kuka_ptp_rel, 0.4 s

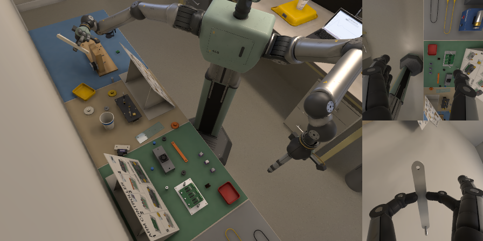R joints -51 62 27 48 73 78 96, 309 -741 1223, 93 36 8, -27 53 81, 14, tips 0 -18 129, 23 78 145, 0 13 130, -23 89 140. L joints 144 35 -144 85 -78 43 -96, 559 362 1327, 0 0 -100, 77 -63 0, 126, tips 0 76 145, 23 -74 147, 0 -74 147, -23 -74 147. Torso joints 899. Base. Camera 1077 73 2160, -52 -14 -84, -38 92 8

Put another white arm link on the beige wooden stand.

R: PTP_REL {A1 -7.15, A2 -13.88, A3 6.60, A4 6.20, A5 -2.17, A6 -7.85, A7 -6.35}
R: GRIP(0.4)
L: PTP_REL {A1 -0.24, A2 -0.17, A3 -0.01, A4 -0.26, A5 0.08, A6 0.06, A7 -0.04}
